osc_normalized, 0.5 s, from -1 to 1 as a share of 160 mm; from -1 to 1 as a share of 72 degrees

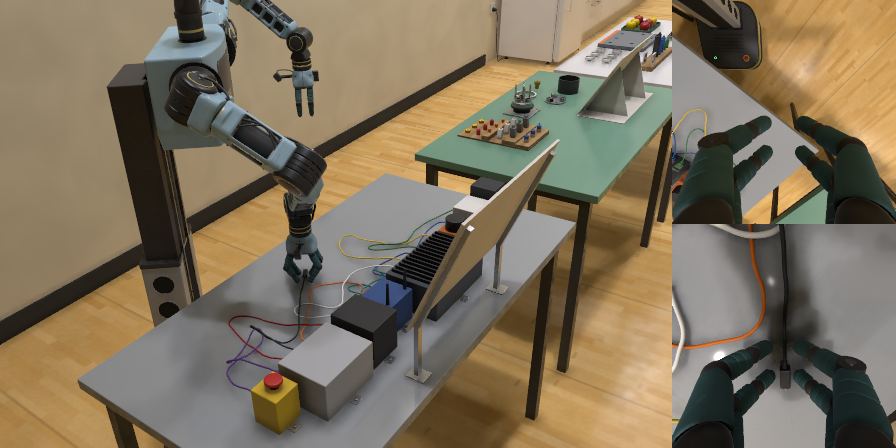R 270 -76 21, 0 0 -100, -99 11 0, 21, tips 18 -19 131, 19 18 131, -19 18 131, -19 -18 131. L 300 420 319, 0 0 -100, -1 100 0, 25, tips 18 20 131, 19 -21 131, -19 -20 131, -19 21 131. Base. Camera 343 -1633 1051, 1 87 -49, 100 -5 -6

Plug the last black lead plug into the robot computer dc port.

[-0.001, 0.002, -0.019, 0.000, 0.000, 0.000, 0.92, 0.000, 0.022, 0.005, 0.000, -0.017, 0.011, 0.000, -0.012, 0.011, 0.000, 0.016, 0.011, 0.000, 0.000, 0.000, 0.000, 0.000, 0.000, 0.55, 0.000, 0.000, 0.000, 0.000, 0.000, 0.000, 0.000, 0.000, 0.000, 0.000, 0.000, 0.000, 0.000, 0.000, 0.000]
